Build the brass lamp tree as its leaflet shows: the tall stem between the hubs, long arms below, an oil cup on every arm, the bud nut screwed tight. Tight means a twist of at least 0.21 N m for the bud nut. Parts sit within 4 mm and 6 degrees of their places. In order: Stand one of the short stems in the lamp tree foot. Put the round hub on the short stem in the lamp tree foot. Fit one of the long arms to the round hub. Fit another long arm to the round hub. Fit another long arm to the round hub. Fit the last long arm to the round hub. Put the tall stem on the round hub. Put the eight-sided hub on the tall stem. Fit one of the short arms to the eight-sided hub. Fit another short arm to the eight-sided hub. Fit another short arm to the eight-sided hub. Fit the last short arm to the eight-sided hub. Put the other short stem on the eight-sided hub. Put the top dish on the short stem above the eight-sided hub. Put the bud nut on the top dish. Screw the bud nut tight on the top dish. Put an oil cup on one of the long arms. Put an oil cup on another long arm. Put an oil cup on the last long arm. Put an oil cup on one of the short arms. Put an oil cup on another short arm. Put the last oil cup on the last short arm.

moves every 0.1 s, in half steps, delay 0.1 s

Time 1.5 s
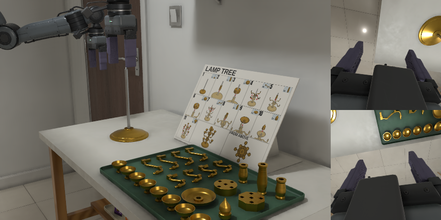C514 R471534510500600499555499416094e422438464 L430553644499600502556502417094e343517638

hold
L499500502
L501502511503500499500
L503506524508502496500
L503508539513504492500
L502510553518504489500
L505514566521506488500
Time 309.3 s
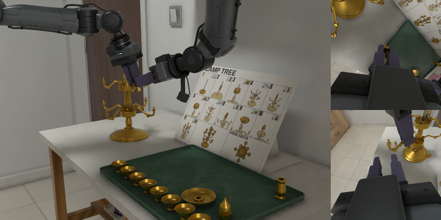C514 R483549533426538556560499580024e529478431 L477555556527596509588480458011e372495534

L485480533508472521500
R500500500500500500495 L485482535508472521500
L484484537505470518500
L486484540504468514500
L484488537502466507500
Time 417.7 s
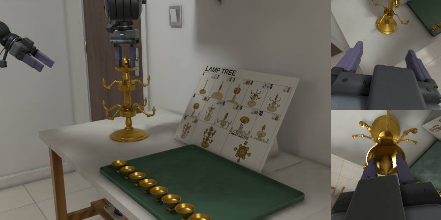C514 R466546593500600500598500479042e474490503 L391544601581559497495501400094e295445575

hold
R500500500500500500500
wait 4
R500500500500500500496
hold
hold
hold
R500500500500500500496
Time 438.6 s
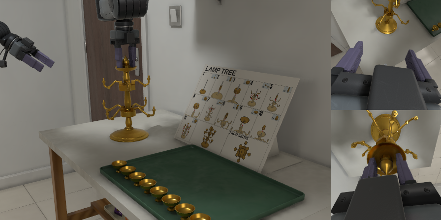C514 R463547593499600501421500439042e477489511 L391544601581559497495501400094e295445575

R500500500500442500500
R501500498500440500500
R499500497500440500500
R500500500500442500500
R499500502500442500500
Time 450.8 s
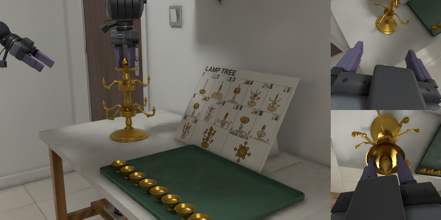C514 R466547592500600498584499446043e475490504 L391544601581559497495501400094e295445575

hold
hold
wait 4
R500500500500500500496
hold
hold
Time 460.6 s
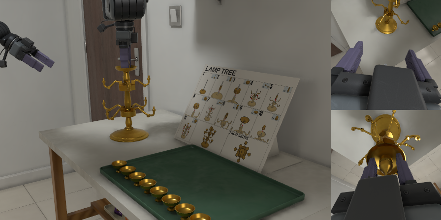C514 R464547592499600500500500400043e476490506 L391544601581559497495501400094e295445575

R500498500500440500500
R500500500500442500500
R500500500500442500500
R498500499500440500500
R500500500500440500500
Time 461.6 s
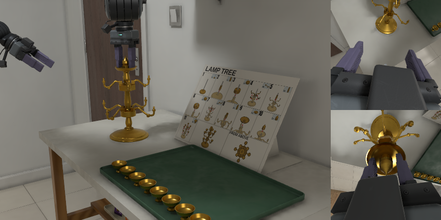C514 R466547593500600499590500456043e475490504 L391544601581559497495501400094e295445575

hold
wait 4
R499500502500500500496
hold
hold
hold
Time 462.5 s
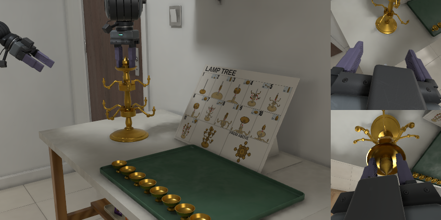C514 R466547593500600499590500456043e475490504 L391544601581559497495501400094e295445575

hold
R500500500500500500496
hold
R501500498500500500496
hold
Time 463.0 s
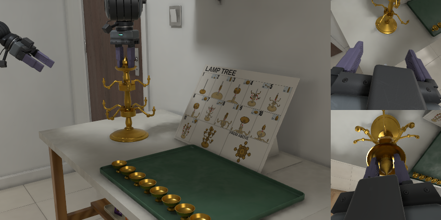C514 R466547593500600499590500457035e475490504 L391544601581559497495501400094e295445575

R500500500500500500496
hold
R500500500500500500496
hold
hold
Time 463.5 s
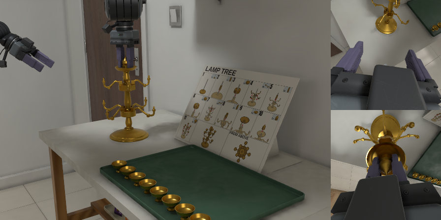C514 R466547593500600499590500456027e475490504 L391544601581559497495501400094e295445575

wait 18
R500500500500510500500
R500500500499540502500
R499500502499566502500
R500500500500570500500
R500500500500552500500
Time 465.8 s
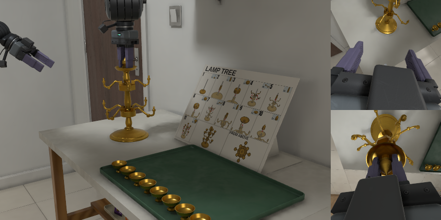C514 R465547592499600499565500424027e475490504 L391544601581559497495501400094e295445575

R500500500500534500500
R500500500500528500500
R500500500500526500500
R500500500502526501500
R498500499502526501500
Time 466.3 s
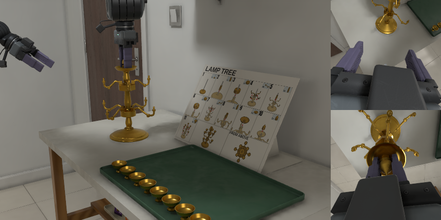C514 R465547592499600499544500410027e475490505 L391544601581559497495501400094e295445575

R498500499500526500500
R499500502500526500500
R500500500500494500500
hold
hold
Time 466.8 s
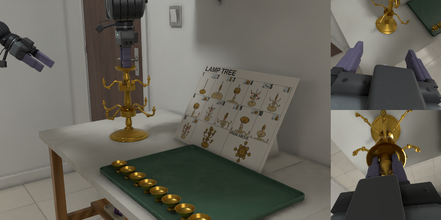C514 R465547592499600499535500406028e476490505 L391544601581559497495501400094e295445575

hold
hold
R500500500500500500515
hold
hold
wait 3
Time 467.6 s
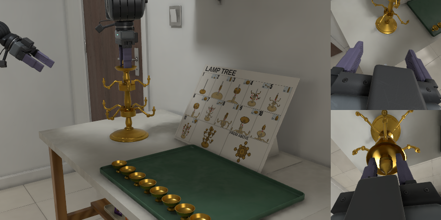C514 R465547592499600499535500406042e476490505 L391544601581559497495501400094e295445575

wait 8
R500500500500492500500
R500500500500470500500
R500500500500450500500
R500500500500440500500
R500500500500440500500
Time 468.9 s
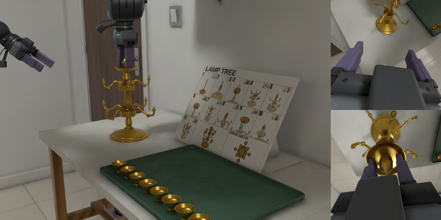C514 R465547592499600499559500419042e475490504 L391544601581559497495501400094e295445575

R500500500500440500500
R498500499500448500500
R500500500500472500500
hold
hold
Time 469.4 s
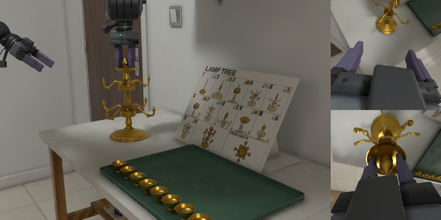C514 R466547593500600499587500451042e475490504 L391544601581559497495501400094e295445575

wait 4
R499500502500500500460
R500500500500500500460
R500500500500500500460
hold
R500500500500500500460
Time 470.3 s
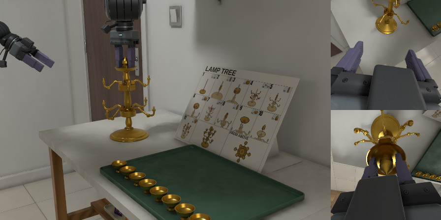C514 R465547593500600499587500450033e475490504 L391544601581559497495501400094e295445575

hold
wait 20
R500500500500502500500
R500500500500510500500
R500500500500520500500
R498500499500522500500
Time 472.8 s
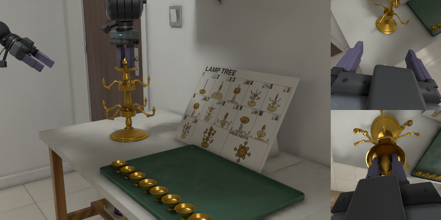C514 R466547593500600499586500448027e475490504 L391544601581559497495501400094e295445575

R500500500500522500500
R500500500500524500500
R500500500500522500500
R498500499500516500500
R498500499500510500500
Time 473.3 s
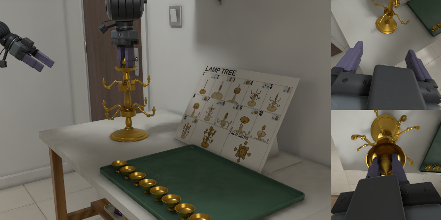C514 R465547592500600499574499432027e475490504 L391544601581559497495501400094e295445575

R500500500500508500500
R500500500500508500500
R500500500500508500500
R500500500500510500500
R500500500500510500500
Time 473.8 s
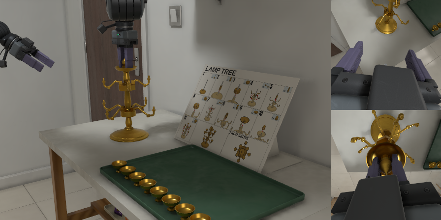C514 R465547592500600499569499427027e476490504 L391544601581559497495501400094e295445575

R500500500500508500500
R500500500500508500500
R500500500500510500500
R500500500500510500500
R500500500500508500500
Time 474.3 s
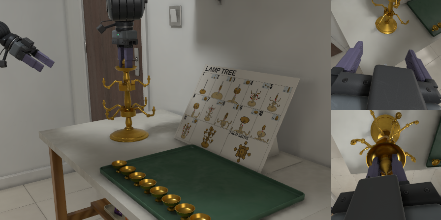C514 R465547592500600499563499422027e476490504 L391544601581559497495501400094e295445575

R500500500500508500500
R500500500500510500500
R500500500500510500500
R500500500500508500500
R500500500500508500500
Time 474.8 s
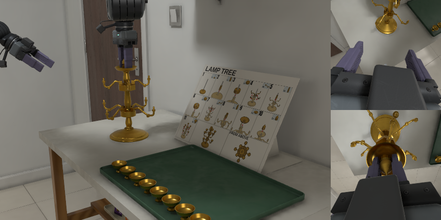C514 R465547592500600499557499418027e476490504 L391544601581559497495501400094e295445575

R500500500500510500500
R500500500500510500500
R500500500500508500500
R500500500500508500500
R500500500500510500500
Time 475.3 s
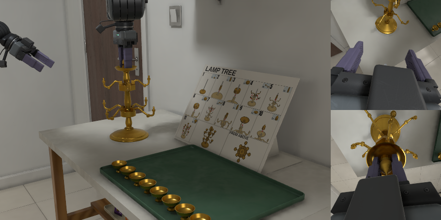C514 R465547592500600499552499415027e476490505 L391544601581559497495501400094e295445575

R500500500500510500500
R500500500500508500500
R498500499500508500500
R498500499500510500500
R500500500499510502500
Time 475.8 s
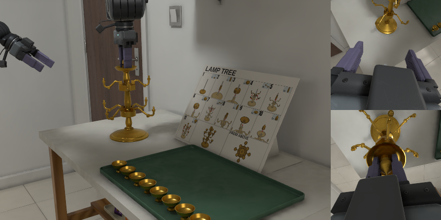C514 R465547592500600499546499411027e476490505 L391544601581559497495501400094e295445575

R500500500499508502500
R500500500500508500500
R500500500500510500500
R500500500500510500500
R500500500500510500500
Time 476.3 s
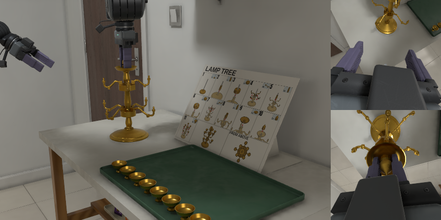C514 R465547592499600499540499408027e476490505 L391544601581559497495501400094e295445575

R500500500500510500500
R500500500500508500500
R500500500500508500500
R500500500500510500500
R500500500500510500500
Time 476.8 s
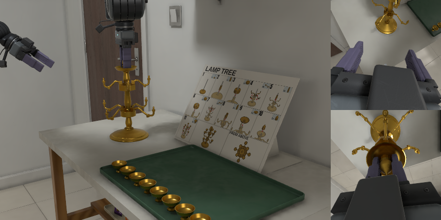C514 R465547592499600499534499406027e476490505 L391544601581559497495501400094e295445575

R500500500500508500500
R500500500500510500500
R500500500500510500500
R500500500500508500500
R500500500500510500500
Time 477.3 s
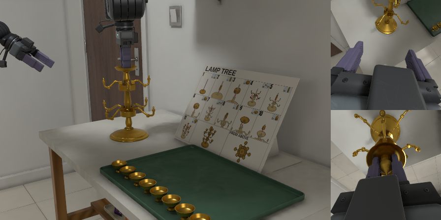C514 R465547592499600499528499404027e476490505 L391544601581559497495501400094e295445575

R500500500502510501500
R500500500500508500500
R500500500500510500500
R500500500500510500500
R500500500500508500500
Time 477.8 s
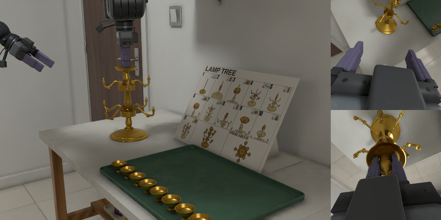C514 R464547592499600499521500402027e476490505 L391544601581559497495501400094e295445575

R500500500500510500500
R500500500500510500500
R500500500500510500500
R500500500500510500500
R500500500500508500500
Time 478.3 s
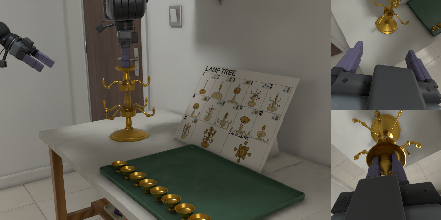C514 R464547592499600499514500401027e476490506 L391544601581559497495501400094e295445575

R500500500500510500500
hold
R500500500500506500500
hold
hold
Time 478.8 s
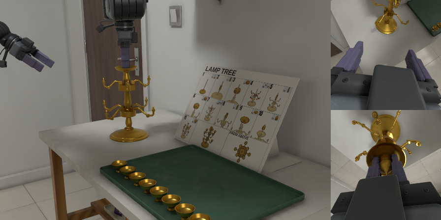C514 R464547592499600499509499400027e476490506 L391544601581559497495501400094e295445575

R500500500500500500516
hold
hold
hold
hold
hold
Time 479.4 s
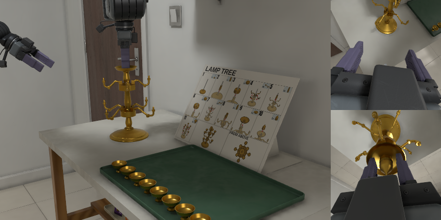C514 R464547592499600499509499400043e476490506 L391544601581559497495501400094e295445575

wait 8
R500500500500492500500
R500500500500468500500
R500500500500448500500
R500500500500442500500
R500500500500440500500
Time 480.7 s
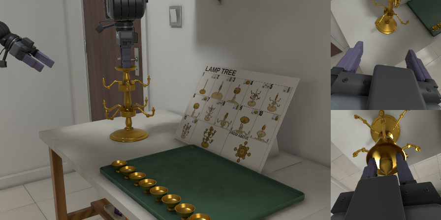C514 R465547592499600499536499407043e476490505 L391544601581559497495501400094e295445575

R500500500500440500500
R500500500500448500500
R500500500500472500500
hold
hold
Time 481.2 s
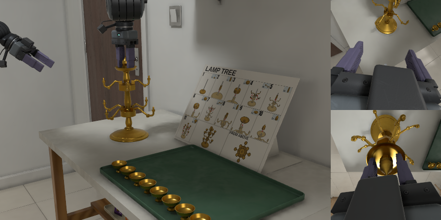C514 R465547592500600499571499430043e476490504 L391544601581559497495501400094e295445575

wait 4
R500500500500500500460
R500500500500500500460
R500500500500500500460
hold
R500500500500500500470
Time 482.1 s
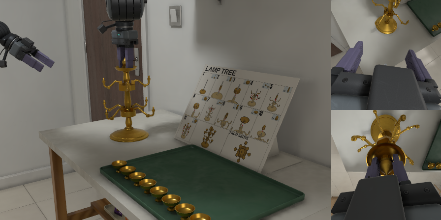C514 R465547592500600499571499429027e475490504 L391544601581559497495501400094e295445575

hold
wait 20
R500500500500504500500
R500500500500512500500
R500500500500520500500
R500500500500496500500
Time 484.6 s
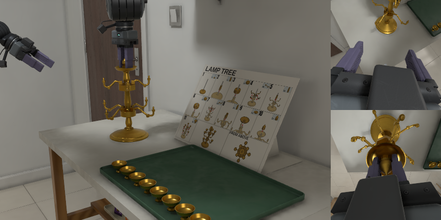C514 R465547592500600499566499425027e476490504 L391544601581559497495501400094e295445575

hold
hold
hold
hold
R500500500500500500517
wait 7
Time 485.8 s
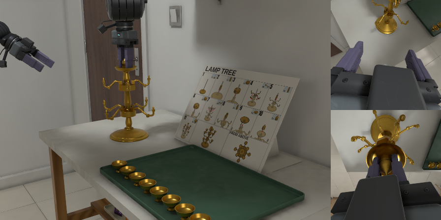C514 R465547592500600499570499428030e476490504 L391544601581559497495501400094e295445575

hold
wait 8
R500498500
R500496500
R500486500
R499478497500498500500
